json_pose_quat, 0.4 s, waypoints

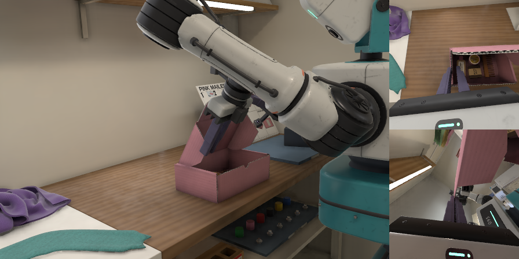R 431 -92 253, -13 96 26, -85 3 -53, 2. L 431 114 141, 54 -2 -84, 5 -100 6, 16. Base. Camera -168 806 380, 67 -72 -20, -74 -67 -4
{"right": {"position": [0.431, -0.092, 0.253], "rotation": [0.673, -0.553, 0.251, 0.422], "gripper": 0.002}, "left": {"position": [0.431, 0.114, 0.141], "rotation": [0.020, 0.959, 0.030, 0.281], "gripper": 0.016}, "base": [0.000, 0.000, 0.000]}

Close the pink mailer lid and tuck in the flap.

{"right": {"rotation": [0.673, -0.553, 0.250, 0.423], "gripper": 0.000}, "left": {"position": [0.430, 0.120, 0.147], "rotation": [0.008, 0.961, -0.001, 0.276]}}
